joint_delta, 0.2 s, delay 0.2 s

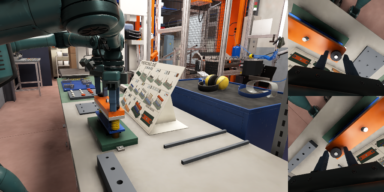R joints 105 30 -106 102 -79 80 99, 445 -98 143, 0 -1 -100, 49 87 0, 46. L joints 98 30 -97 100 97 -86 -94, 448 93 146, -1 0 -100, -29 96 0, 46. Torso joints 420. Base. Camera 258 -681 337, 44 86 -25, 89 -45 1

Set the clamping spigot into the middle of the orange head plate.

R529496526466536543472500 L534519531477536451462500 B500500500
